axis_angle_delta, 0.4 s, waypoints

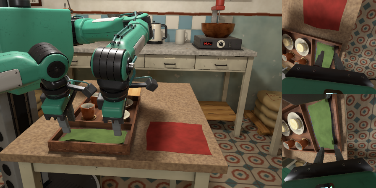R 416 -171 79, -16 34 -93, 36 -86 -37, 33. L 550 -115 78, -15 34 -93, 36 -86 -37, 33. Base. Camera 855 -581 373, -43 84 -34, 89 46 1

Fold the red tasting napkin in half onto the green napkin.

right position: 10.9 10.6 1.4; rotation: -0.91 -0.40 -0.08 15.1; gripper: 4.0
left position: 11.3 10.3 1.4; rotation: -0.92 -0.39 -0.06 15.1; gripper: 4.0
base: 0.0 0.0 0.0
